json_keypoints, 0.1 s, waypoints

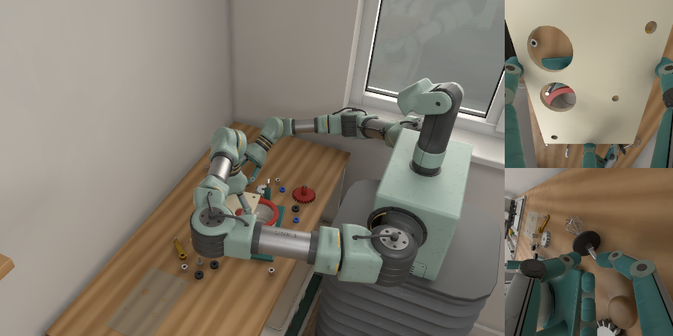R 622 -208 930, 32 77 -55, -21 -51 -83, 22, tips 0 -19 147, 16 10 146, -17 9 147. L 496 56 1077, 0 -1 -100, 78 63 0, 142, tips 0 85 144, 74 -42 145, -73 -41 145. Base. Camera 34 899 2039, 33 -69 -64, -90 -43 0
{"right": {"points": [584.2, -300.8, 996.2, 626.6, -197.3, 947.7, 617.6, -219.0, 912.3], "thumb": [0.0, -19.4, 146.9], "index": [16.3, 9.7, 146.3], "middle": [-17.1, 9.0, 147.0]}, "left": {"points": [496.0, 57.2, 1197.1, 559.6, 107.2, 1077.0, 433.4, 5.5, 1077.1], "thumb": [0.0, 85.3, 144.5], "index": [73.6, -41.7, 144.8], "middle": [-72.8, -41.1, 145.5]}, "base": [0.0, 0.0, 0.000]}

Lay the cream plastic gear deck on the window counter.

{"right": {"points": [561.7, -283.6, 1071.6, 624.8, -180.8, 1021.9, 564.8, -227.9, 953.7], "thumb": [0.0, -52.6, 146.5], "index": [45.5, 26.1, 146.6], "middle": [-45.5, 26.2, 146.6]}, "left": {"points": [485.9, 146.0, 1165.5, 548.0, 194.7, 1045.4, 423.5, 97.6, 1045.5], "thumb": [0.0, 73.4, 148.4], "index": [61.6, -31.7, 149.8], "middle": [-61.8, -33.1, 149.5]}, "base": [0.0, 0.1, 0.001]}
